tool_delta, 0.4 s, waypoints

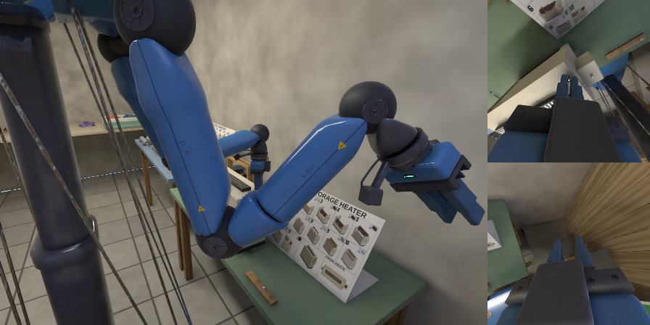R 336 200 351, 71 70 -11, 30 -44 -85, 27. L 61 433 955, 0 100 0, -24 0 -97, 8. Base. Camera 708, 0 32 95, 100 0 0

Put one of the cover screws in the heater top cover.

R501499501500500500500 L501501502499500500492 B500500500
